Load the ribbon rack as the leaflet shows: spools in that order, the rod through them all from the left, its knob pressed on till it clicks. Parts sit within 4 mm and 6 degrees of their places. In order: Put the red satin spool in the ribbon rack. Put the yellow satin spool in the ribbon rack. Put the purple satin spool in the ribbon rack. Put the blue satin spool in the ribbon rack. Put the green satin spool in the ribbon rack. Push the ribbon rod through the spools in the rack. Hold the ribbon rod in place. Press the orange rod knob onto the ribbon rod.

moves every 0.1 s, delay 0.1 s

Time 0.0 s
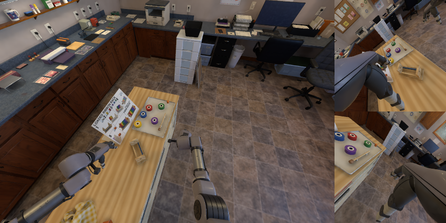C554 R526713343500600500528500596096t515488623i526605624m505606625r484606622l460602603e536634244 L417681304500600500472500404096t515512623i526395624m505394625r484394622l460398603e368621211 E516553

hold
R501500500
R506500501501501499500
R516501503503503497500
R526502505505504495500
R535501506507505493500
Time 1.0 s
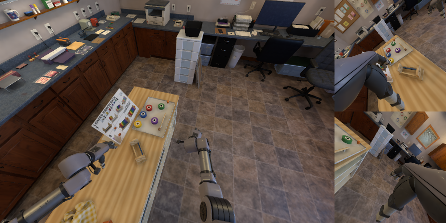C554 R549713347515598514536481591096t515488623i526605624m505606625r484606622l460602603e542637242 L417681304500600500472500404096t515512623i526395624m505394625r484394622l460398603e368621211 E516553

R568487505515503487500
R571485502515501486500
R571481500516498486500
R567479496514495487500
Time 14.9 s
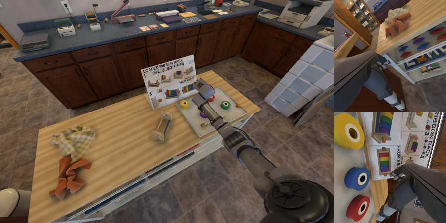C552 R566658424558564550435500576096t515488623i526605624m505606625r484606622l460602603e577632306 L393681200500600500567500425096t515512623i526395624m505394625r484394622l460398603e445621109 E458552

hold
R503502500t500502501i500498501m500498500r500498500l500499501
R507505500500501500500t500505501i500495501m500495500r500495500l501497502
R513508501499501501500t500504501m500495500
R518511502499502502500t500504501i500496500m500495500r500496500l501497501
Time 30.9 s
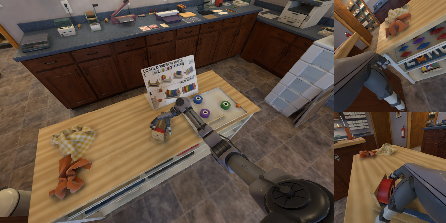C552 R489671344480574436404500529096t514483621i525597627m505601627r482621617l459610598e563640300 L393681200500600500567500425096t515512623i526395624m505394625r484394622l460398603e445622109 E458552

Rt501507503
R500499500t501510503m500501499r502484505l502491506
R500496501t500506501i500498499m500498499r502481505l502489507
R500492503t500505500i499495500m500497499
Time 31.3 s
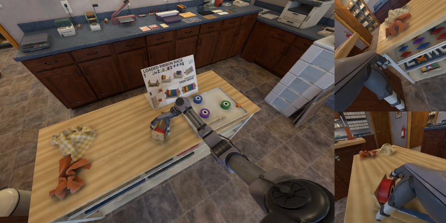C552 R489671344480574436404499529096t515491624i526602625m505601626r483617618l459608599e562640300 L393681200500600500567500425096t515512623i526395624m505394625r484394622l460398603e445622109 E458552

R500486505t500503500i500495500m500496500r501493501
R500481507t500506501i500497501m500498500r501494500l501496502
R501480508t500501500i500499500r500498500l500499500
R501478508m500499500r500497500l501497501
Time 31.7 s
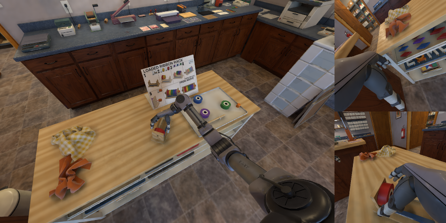C552 R489667346480574436404499529086t515496624i525597625m505598625r484601622l461599605e563638302 L393681200500600500567500425096t515512623i526395624m505394625r484394622l460398603e445622109 E458552

R502479508501500499500
R503479510502500499500
R506482513505500498500
R510487515509500497500
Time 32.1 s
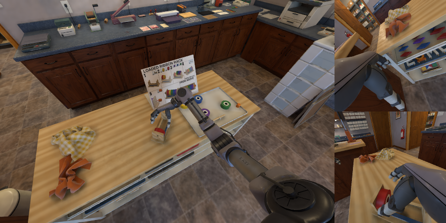C552 R490656350480575437404500529084t515497624i525596625m505597625r485597622l462595606e563634306 L393681200500600500567500425096t515512623i526395624m505394625r484394622l460398603e445622109 E458552

R513491518513500496500
R515494520515500495500
R515496520516500495500
R515496520516500495500
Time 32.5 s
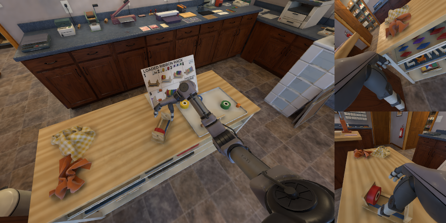C552 R495652359485586452404500530085t515497624i525596625m505597625r485597622l462595606e565631308 L393681200500600500567500425096t515512623i526395624m505394625r484394622l460398603e445622109 E458552

R516496519516500495500
R515495518516500495500
R515495520516500495500
R515494522516500495500
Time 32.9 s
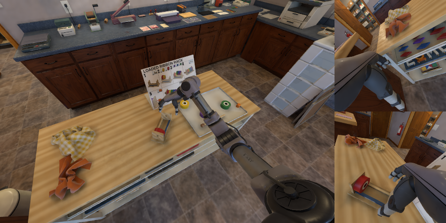C552 R502650368492596474405500530085t515497624i525596625m505597625r485597622l462595606e568630309 L393681200500600500567500425096t515512623i526395624m505394625r484394622l460398603e445622109 E458552

R515495521516500495500
R516496520516501495500
R517499518515501495500
R516501517516500495500
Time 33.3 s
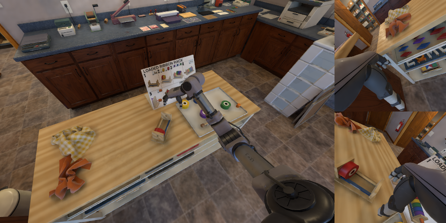C552 R510648378500600498405500531085t515497624i525596625m505597625r485597622l462595606e571630309 L393681200500600500567500425096t515512623i526395624m505394625r484394622l460398603e445622109 E458552

R515505517516500494500
R516509517516500494500
R515511517516500495500
R515512516516500495500
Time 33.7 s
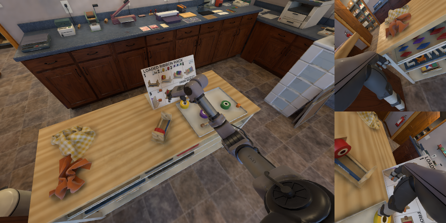C552 R517650387508597522405501531085t515497624i525596625m505597625r485597622l462595606e575632307 L393681200500600500567500425096t515512623i526395624m505394625r484394622l460398603e445622109 E458552

R515514517516501495500
R515513516516501495500
R516513517517500495500
R516513516516500495500
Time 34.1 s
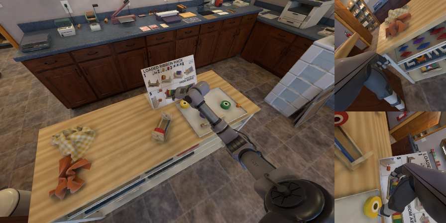C552 R524655395515588544405500532085t515497624i525596625m505597625r485597622l462595606e579635302 L393681200500600500567500425096t515512623i526395624m505394625r484394622l460398603e445622109 E458552

R515513516516500495500
R513514515515500495500
R509516511513500495500
R506518507511500496500
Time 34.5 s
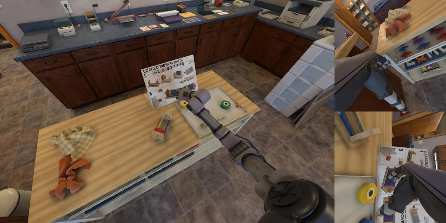C552 R530660402521576562405500532085t515497624i525596625m505597625r485597622l462595606e582638297 L393681200500600500567500425096t515512623i526395624m505394625r484394622l460398603e445622109 E458552

R503520503508501498500
R500519500506500498500
R499515500504500499500
R500510500502500499500
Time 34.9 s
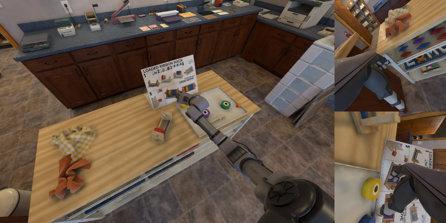C552 R533668405525564572405500532085t515497624i525596625m505597625r485597622l462595606e580642293 L393681200500600500567500425096t515512623i526395624m505394625r484394622l460398603e445622109 E458552

hold
R500501500501500500500
hold
hold
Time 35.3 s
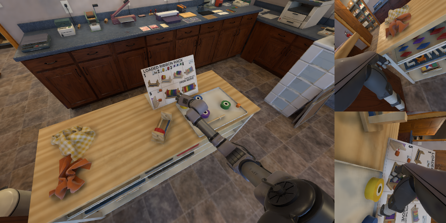C552 R533671405525563574405500532085t515497624i525596625m505597625r485597622l462595606e579643291 L393681200500600500567500425096t515512623i526395624m505394625r484394622l460398603e445622109 E458552

R500501500
R500503501
R500505501
R501505500
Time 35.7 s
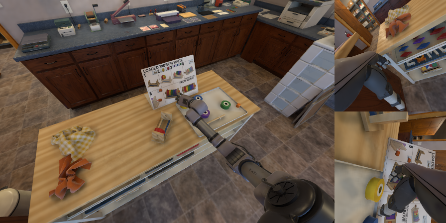C552 R533671406525562574405500532085t515497624i525596625m505597625r485597622l462595606e579643291 L393681200500600500567500425096t515512623i526395624m505394625r484394622l460398603e445622109 E458552

R501505500
R501506500
R500506501
R500506501
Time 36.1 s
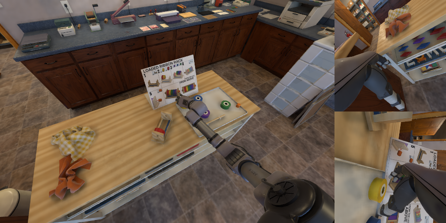C552 R533674406525562574405500532085t515497624i525596625m505597625r485597622l462595606e578644291 L393681200500600500567500425096t515512623i526395624m505394625r484394622l460398603e445622109 E458552

R500506501
R500505500
R500505500499500500500
R500506500
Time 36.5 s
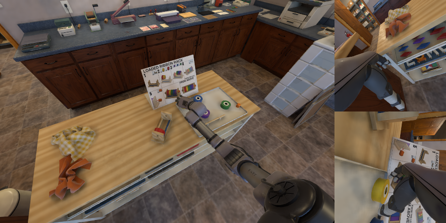C552 R533676406525562574405500532085t515497624i525596625m505597625r485597622l462595606e577644291 L393681200500600500567500425096t515512623i526395624m505394625r484394622l460398603e445622109 E458552

R500506500
R500506500
R500506500
R500505500
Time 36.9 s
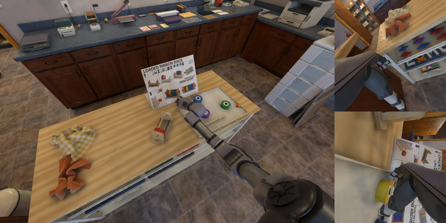C552 R533679406525563573405500532085t515497624i525596625m505597625r485597622l462595606e576644291 L393681200500600500567500425096t515512623i526395624m505394625r484394622l460398603e445622109 E458552

R501504500
hold
R500501500
hold
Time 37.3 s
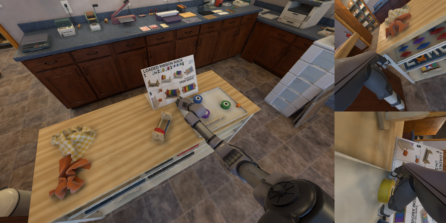C552 R533681406525563573405500532085t515497624i525596625m505597625r485597622l462595606e576644290 L393681200500600500567500425096t515512623i526395624m505394625r484394622l460398603e445622109 E458552

Rt500502500r500502500l501497502
Rt502516500i499488501m500488500r499510498l498508496
Rt503525501i499487501m500489500r499512497l498510495
Rt503524500i499487500m500490500r499512497l498508496
Rt503523499i499487500m500491501r499508498l498507495
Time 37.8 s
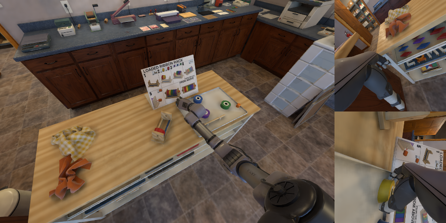C552 R533681406525563573405500532064t517509625i524587626m505589626r484606620l460601604e576644290 L393681200500600500567500425096t515512623i526395624m505394625r484394622l460398603e445622109 E458552

Rt503525499r499506499
R500500500i499488500r500505499
Rt503524498r500505499
Rr500505499l499504497
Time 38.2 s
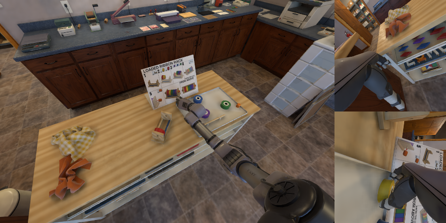C552 R533681406525563573405501532062t517511627i524587626m505589627r483616618l460605601e576644290 L393681200500600500567500425096t515512623i526395624m505394625r484394622l460398603e445622109 E458552

Rr500504499
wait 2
R500497500
R500493499
R500486499
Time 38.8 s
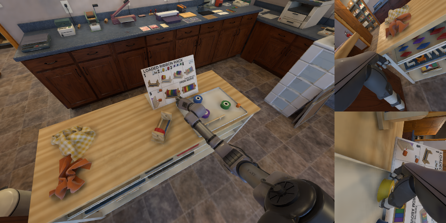C552 R533680406525563573405501532062t518512627i524588626m505590627r482620617l459607600e576644290 L393681200500600500567500425096t515512623i526395624m505394625r484394622l460398603e445622109 E458552

R500480499
R501476499
R501476498499500501500
R500478496497499502500
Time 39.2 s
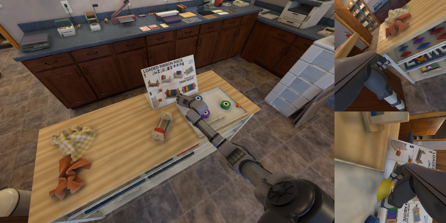C552 R533672405525563573405500532062t519512627i524588626m505590627r482620617l459607600e579643291 L393681200500600500567500425096t515512623i526395624m505394625r484394622l460398603e445622109 E458552

R497478493495499503500
R494479488491499504500
R492479485487498506500
R492480484486498507500
